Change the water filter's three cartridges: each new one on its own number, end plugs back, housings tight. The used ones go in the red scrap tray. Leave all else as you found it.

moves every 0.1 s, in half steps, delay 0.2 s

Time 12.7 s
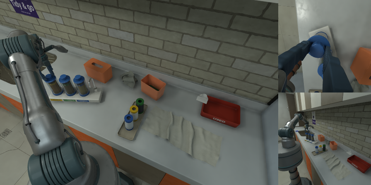C549 R352675440500600500560501580041e397575363

R504500499502500500500
hold
hold
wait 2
R504500499500494498500
R502500500500486498500
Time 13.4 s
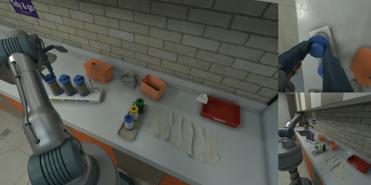C549 R352675440500600500560500580040e397575363

R502500500502474500500
R500500502502466500500
R498500502502462500500
R498498502500460500500
R496498501502458500500
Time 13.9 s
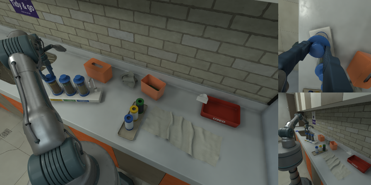C549 R352675440500600500548500588040e396576363

R496500501502456500500
R496500499502458500500
R496498499502458500500
R496498499502458500500
R496498499502458500500
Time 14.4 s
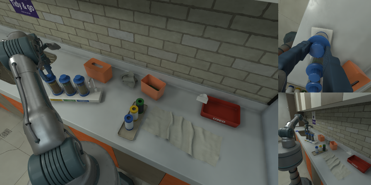C549 R350675441500600500515500599040e395578364

R496498499502460500500
R497498497502458500500
R497498497502458500500
R497498495502458500500
R497498495500462500500
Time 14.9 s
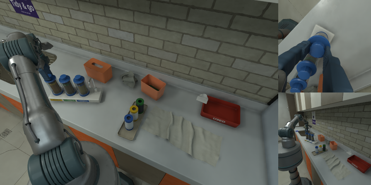C549 R348675441500600500480500598040e394579364

R499498496500466500500
R499498496500472500500
R501498496500478500500
hold
hold
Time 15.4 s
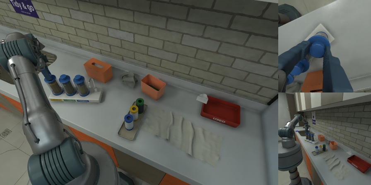C549 R347675440500600500451500587040e394579363

R504498499
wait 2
R503498497500492500500
R503498497500484500500
R501498496500476500500
R501496494500470500500
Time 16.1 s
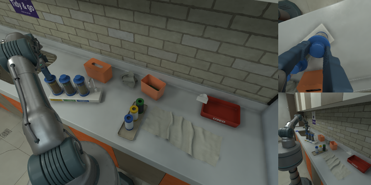C549 R347675440500600500445500583040e393579363

R499496494500464500500
R499496494500462500500
R500496492500460500500
R502496492500460500500
R502496492500460500500
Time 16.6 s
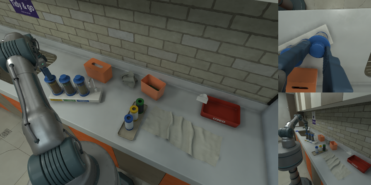C549 R345675439500600500424500565040e393578363

R502496492500460500500
R502496492500460500500
R502496492500460500500
R502496492500460500500
R502496492500458500500
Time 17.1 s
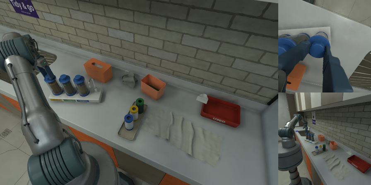C549 R345675438500600500407500536040e393577362

R502496490500458500500
R504496491500460500500
R504496491500460500500
R504496491500460500500
R504496491500460500500
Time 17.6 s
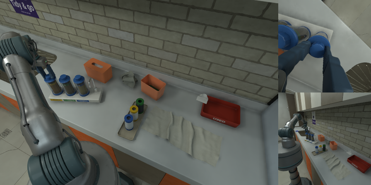C549 R344675436500600500400500502040e392576361

R504496491500460500500
R506494491500460500500
R506494491500460500500
R506494491500460500500
R506494491500460500500
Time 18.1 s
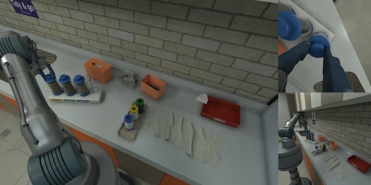C549 R344675434500600500405500468040e393574360

R508494491500460500500
R508494493500460500500
R508494493500460500500
R508494493500460500500
R509494494500462500500
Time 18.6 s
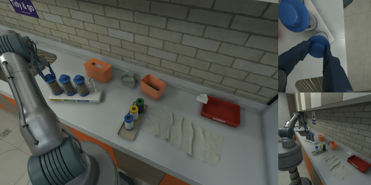C549 R345675433500600500422500437040e393572359

R509494496500466500500
R507494495498474500500
R505492497498482500500
R505492497500490500500
hold
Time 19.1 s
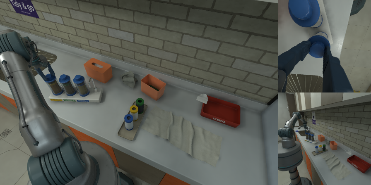C549 R346675432500600500443500418040e394570358

hold
R505494497500492500500
R505494497500486500500
R505494495500476500500
R507494495500470500500
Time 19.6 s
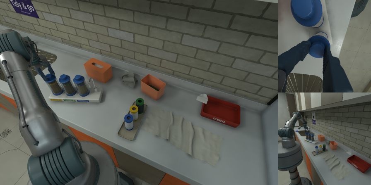C549 R347675432500600500448500415040e394570358

R507492495500464500500
R509492496500462500500
R509492498500460500500
R509492498500460500500
R509492498500460500500
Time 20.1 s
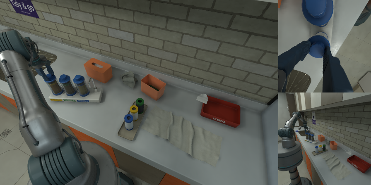C549 R348675431500600500474500403040e394569358

R509492498500460500500
R508492500500460500500
R508492500500460500500
R508492500500458500500
R508492500500458500500
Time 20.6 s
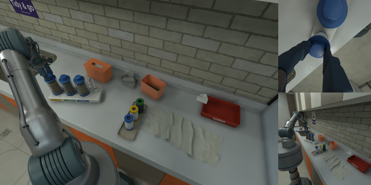C549 R350675431500600500509500400040e395568358

R508492502500460500500
R508492502500460500500
R508492502500460498500
R508492502500460498500
R508492502500460498500
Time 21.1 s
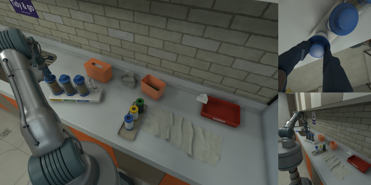C549 R351675431499600500544500410040e396567358

R507492504500460500500
R507492504500460500500
R507492504500460500500
R507492504500460498500
R505492503502460498500
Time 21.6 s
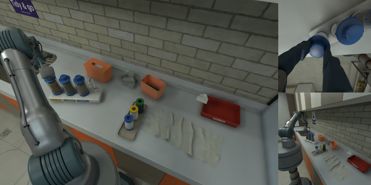C549 R353675432500600499572500431040e397568359

R505492503502460498500
R505492505502460500500
R503492505500460500500
R503492505500460500500
R503492505502460500500
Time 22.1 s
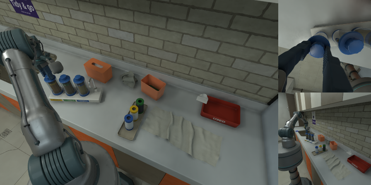C549 R354675434500600499592500461040e398568359

R503492505502460500500
R503492505502460500500
R501492504502462500500
R501492504502464500500
R502492502502468500500
